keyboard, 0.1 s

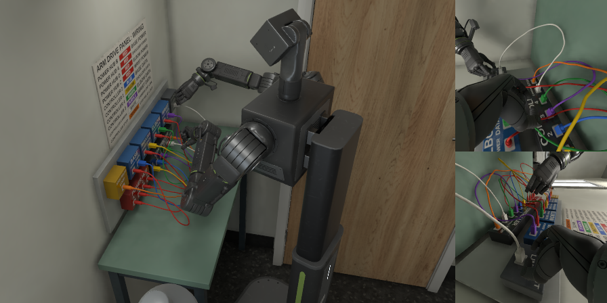R -218 908 1572, -74 66 15, -21 -1 -98, 9, tips 14 24 90, 14 55 91, 6 37 62, -8 34 55, -18 33 49. L -186 983 1353, -73 68 1, -4 -3 -100, 8, tips 14 -24 91, 14 -55 92, 5 -36 62, -8 -33 56, -17 -33 50. Base. Camera 1975, 0 60 80, 100 0 0

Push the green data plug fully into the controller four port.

R> x1 L> d6 r3 w1 q1
